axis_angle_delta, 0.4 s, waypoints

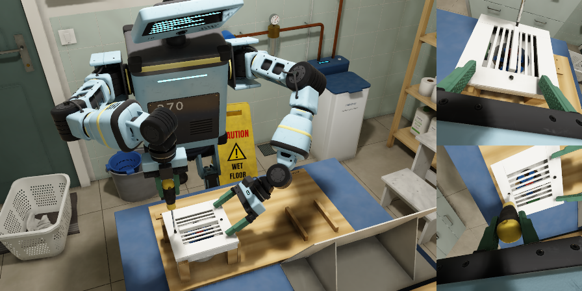R 536 -118 287, -1 0 -100, 4 100 0, 32. L 526 32 131, 6 -85 -52, -100 -7 0, 110. Base. Camera 1322 -148 988, -79 17 -59, 24 97 -3

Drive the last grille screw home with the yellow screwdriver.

right position: 0.1 -0.2 -0.4; rotation: -0.01 0.01 -1.00 24.0; gripper: 0.0
left position: 0.0 0.1 -0.7; rotation: 0.93 0.36 0.00 0.9
base: 0.0 0.0 0.0
